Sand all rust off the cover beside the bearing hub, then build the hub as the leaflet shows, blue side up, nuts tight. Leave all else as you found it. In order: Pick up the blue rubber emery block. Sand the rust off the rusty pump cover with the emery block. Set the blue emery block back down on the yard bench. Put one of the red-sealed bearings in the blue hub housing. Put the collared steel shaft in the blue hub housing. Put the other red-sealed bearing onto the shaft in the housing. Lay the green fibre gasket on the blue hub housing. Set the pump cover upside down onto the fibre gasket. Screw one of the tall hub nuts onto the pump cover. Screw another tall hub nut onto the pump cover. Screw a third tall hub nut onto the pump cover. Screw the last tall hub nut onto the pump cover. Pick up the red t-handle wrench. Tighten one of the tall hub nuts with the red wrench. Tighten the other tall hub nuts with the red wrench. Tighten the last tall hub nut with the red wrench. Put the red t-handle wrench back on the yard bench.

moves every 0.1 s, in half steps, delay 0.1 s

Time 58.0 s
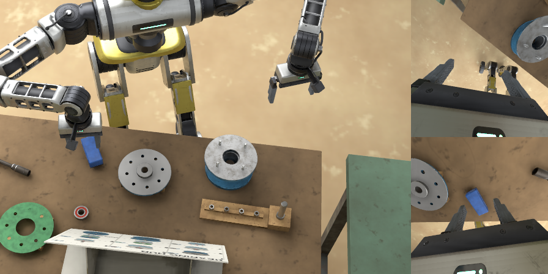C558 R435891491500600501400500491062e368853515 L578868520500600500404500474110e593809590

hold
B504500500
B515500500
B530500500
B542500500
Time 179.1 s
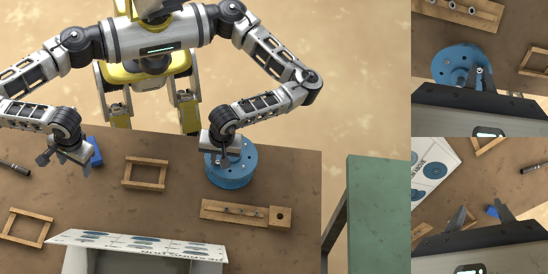C558 R432877466500600501414499551065e373849496 L527893479501600500401501515013e585855519

hold
hold
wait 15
L500500500500506500500
L500500500500520500500
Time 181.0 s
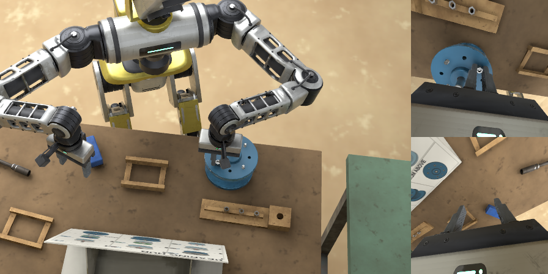C558 R432877466500600501414499551065e373849496 L527893479501600500401501515012e585855519

L500500500500528500500
L500500500500532500500
L500500500500532500500
L500500500500532500500
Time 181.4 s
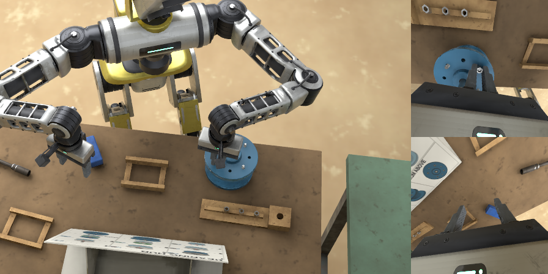C558 R432877466500600501414499551065e373849496 L527893479501600500407501536012e585855519

L500500500500530500500
L500500500500530500500
L500500500500532500500
L500500500500532500500
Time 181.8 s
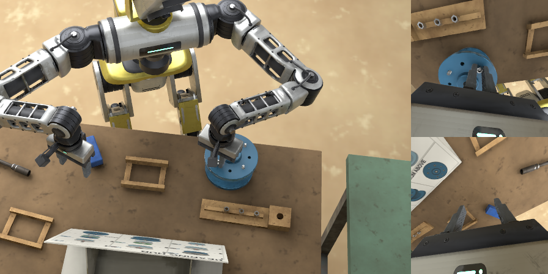C558 R432877466500600501414499551065e373849496 L527893479501600500417501556012e585855519

L500500500500530500500
L500500500500530500500
L500500500500532500500
L500500500500532500500
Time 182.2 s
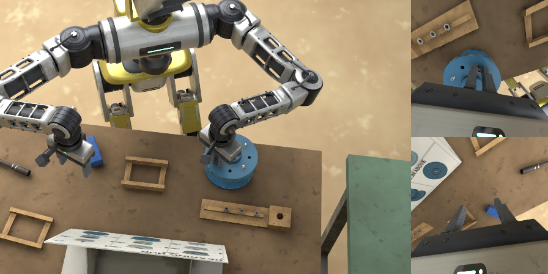C558 R432877466500600501414499551065e373849496 L527893479501600500430501572012e585855519

L500500500500530500500
L500500502500530500500
L500500502500532500500
L500500500500532500500
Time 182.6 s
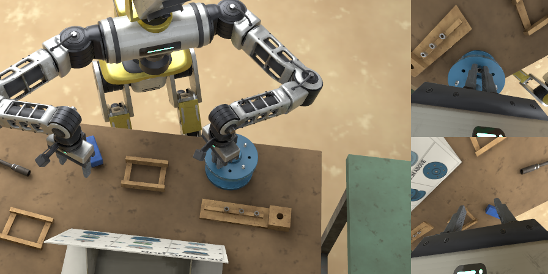C558 R432877466500600501414499551065e373849496 L527893479501600499448501586012e585855519

L500500500500524500500
hold
hold
hold
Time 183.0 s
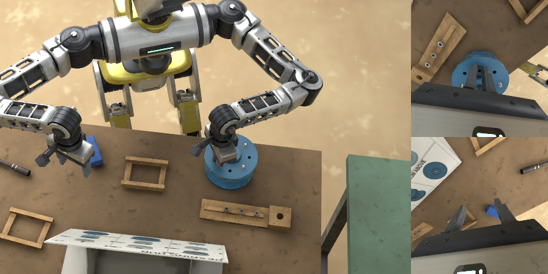C558 R432877466500600501414499551065e373849496 L527893479500600499464501593012e585856519

L500500500500516500500
L500500500500546500500
L500500500500566500500
L500500500500572500500
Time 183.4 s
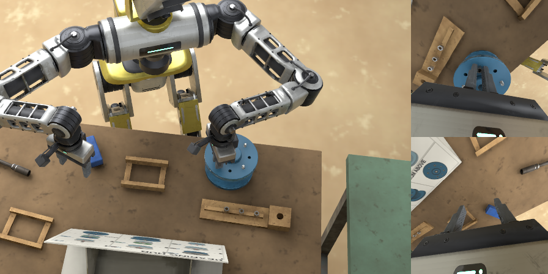C558 R432877466500600501414499551065e373849496 L527893479500600499485501599012e585856519

L500500500500574500500
L500500500500574500500
L500500500500572500500
L500500500500572500500
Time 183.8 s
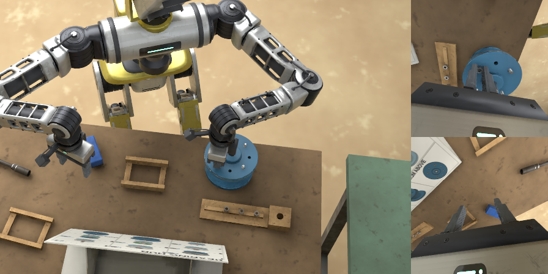C558 R432877466500600501414499551065e373849496 L527893479500600499538501593012e585856519

L500500500500574500500
L500500500500574500500
L500500500500574500500
L500500500500574500500
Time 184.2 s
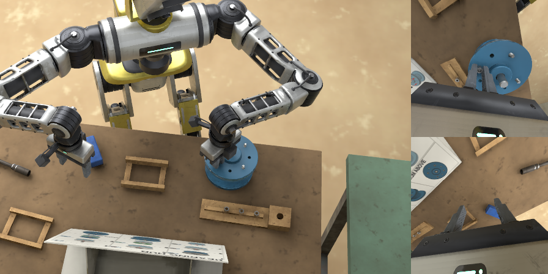C558 R432877466500600501414499551065e373849496 L527893479499600499580501560012e585856519

L500500500500574500500
L500500500500572500500
L500500500500572500500
L500500500500574500500
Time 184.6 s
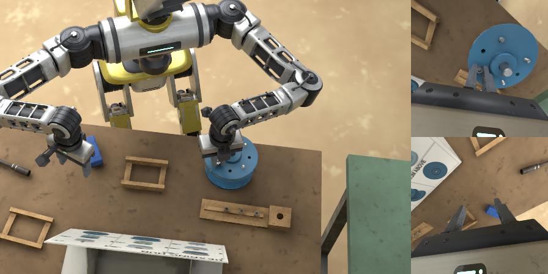C558 R432877466500600501414499551065e373849496 L527893479499600500599501517012e585856519

L500500500500574500500
L500500500500574500500
L500500500500558500500
L500500500500528500500
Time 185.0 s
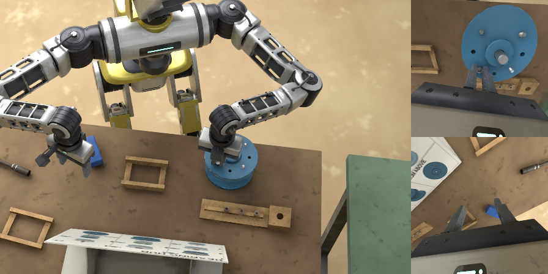C558 R432877466500600501414499551065e373849496 L527893479499600500593501463012e585857519

hold
hold
L500500500500500500515
L500500500500500500509
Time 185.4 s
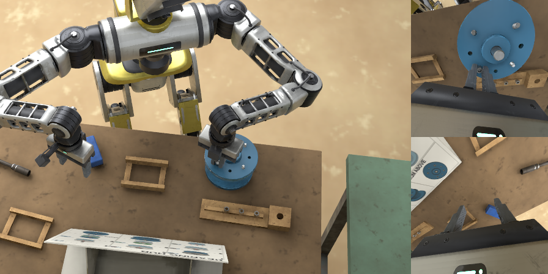C558 R432877466500600501414499551065e373849496 L527893479499600500588501452012e585857519

hold
hold
hold
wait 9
L500500500500486500500
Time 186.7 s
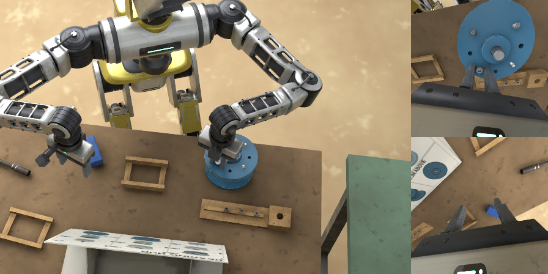C558 R432877466500600501414499551065e373849496 L527893479499600500588501452021e585857519

L500500500500462500500
L500500500500444500500
L500500500500438500500
L500500500500436500500
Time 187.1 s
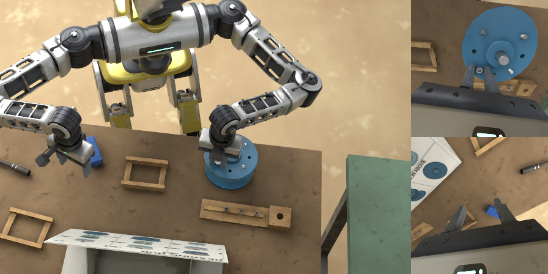C558 R432877466500600501414499551065e373849496 L527893479499600500598501480021e585857519

L500500500500436500500
L500500500500438500500
L500500500500438500500
L500500500500438500500
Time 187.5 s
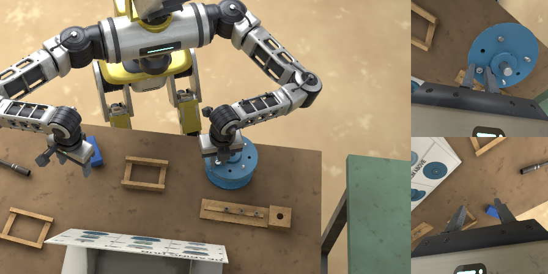C558 R432877466500600501414499551065e373849496 L527893479499600500597501526021e584858519

L500500500500438500500
L500500500500438500500
L500500500500436500500
L498500500500436500500
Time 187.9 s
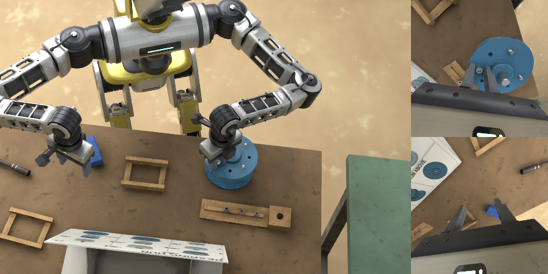C558 R432877466500600501414499551065e373849496 L527893479499600499575501566021e584858519

L498500500500438500500
L500500500500438500500
L500500500500438500500
L500500500500438500500
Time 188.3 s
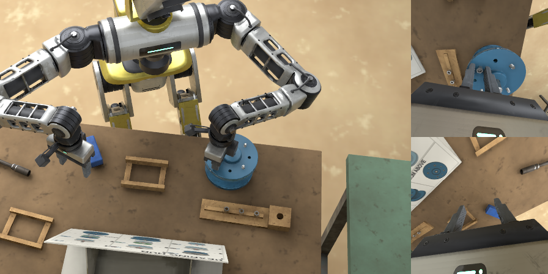C558 R432877466500600501414499551065e373849496 L527893479500600499532501595021e584859519

L500500500500436500500
L500500500500436500500
L500500500500438500500
L502500500502438500500
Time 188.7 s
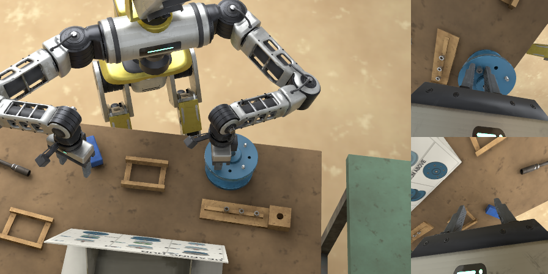C558 R432877466500600501414499551065e373849496 L527893479500600499485501599021e584860518

L502500500502438500500
L500500500500436500500
L498500500500436500500
L500500500500438500500
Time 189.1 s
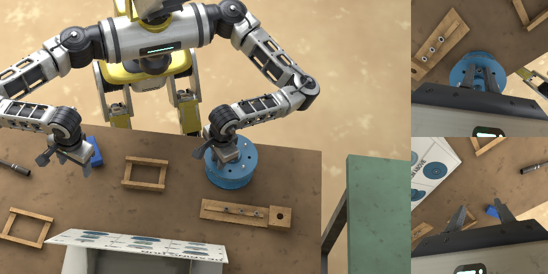C558 R432877466500600501414499551065e373849496 L527893479500600499442501582021e583861518

L502500500500438500500
L502500500500438500500
L500500500500452500500
L500500500500476500500
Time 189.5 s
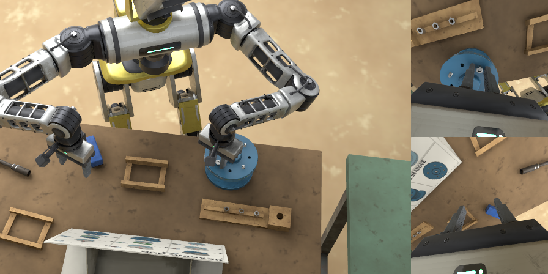C558 R432877466500600501414499551065e373849496 L527893479501600500414501551021e583861518

hold
L500500500
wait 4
L498500500500500500495
hold
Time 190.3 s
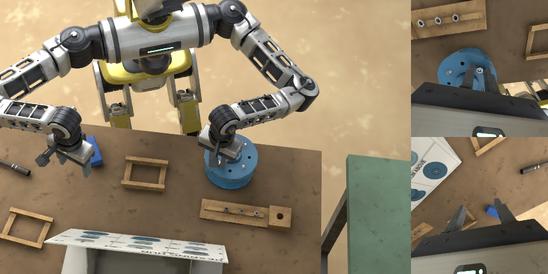C558 R432877466500600501414499551065e373849496 L527893479501600500413501548021e583861518

L500500500500500500495
L500500500500500500495
L500500500500500500496
L500500500500500500496
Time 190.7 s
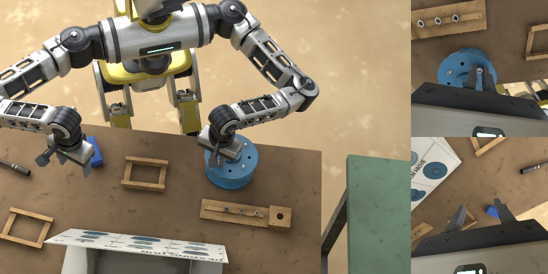C558 R432877466500600501414499551065e373849496 L527893479501600500412501548012e583861518

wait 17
L500500500500518500500
L500500502500550500500
L500500502500572500500
L500500502500580500500
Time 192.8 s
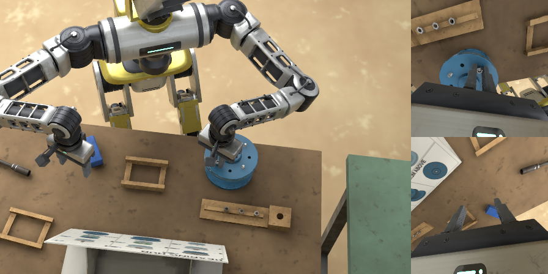C558 R432877465500600501414499551065e373849496 L527893479501600499426501567012e583861518

L500500500500580500500
L500500500500580500500
L500500500500582500500
L500500500500582500500
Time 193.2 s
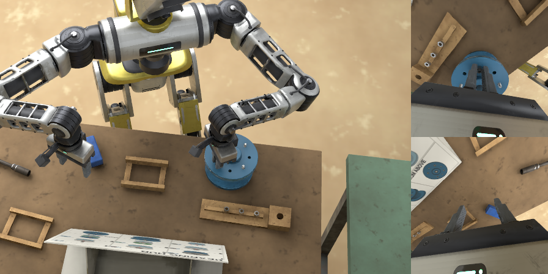C558 R432877466500600501414499551065e373849496 L527893479500600499477501597012e583861518

L500500500500580500500
L500500500500580500500
L500500500500582500500
L500500500500582500500
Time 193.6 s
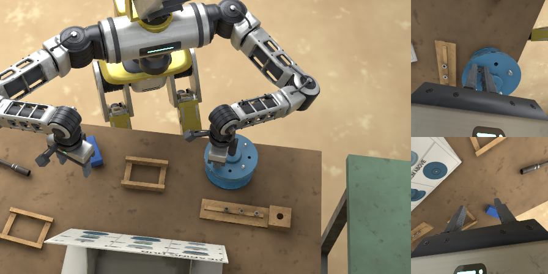C558 R432877466500600501414499551065e373849496 L527893479500600499536501593012e584860518

L500500500500580500500
L500500500500580500500
L500500500500582500500
L500500500500582500500
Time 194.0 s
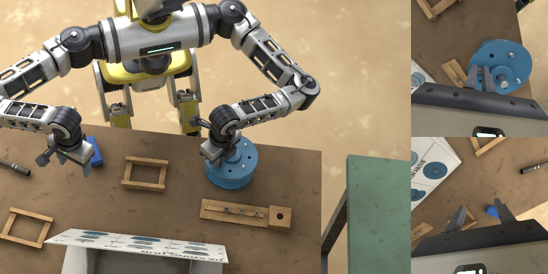C558 R432877466500600501414499551065e373849496 L527893479499600500577501563012e584860518

L500500500500580500500
L500500500500580500500
L500500500500582500500
L500500500500582500500
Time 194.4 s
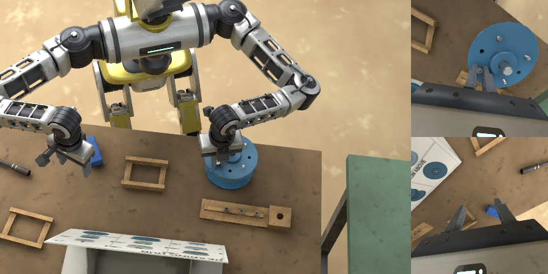C558 R432877466500600501414499551065e373849496 L527893479499600500600501501012e584860518

L500500500500580500500
L500500500500562500500
L500500500500532500500
hold
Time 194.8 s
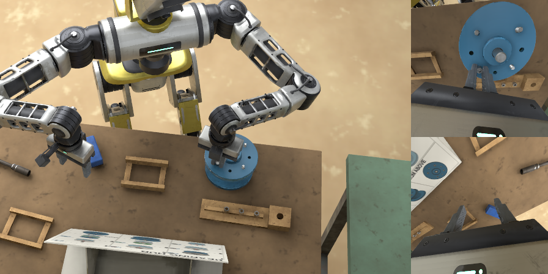C558 R432877466500600501414499551065e373849496 L527893480500600500588501453012e584860518

hold
L500500500500500500515
L500500500500500500509
hold
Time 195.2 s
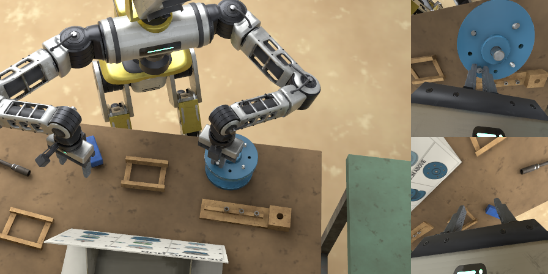C558 R432877466500600501414499551065e373849496 L527893480500600500587501451027e584860518

hold
hold
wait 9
L500500500500486500500
L500500500500462500500
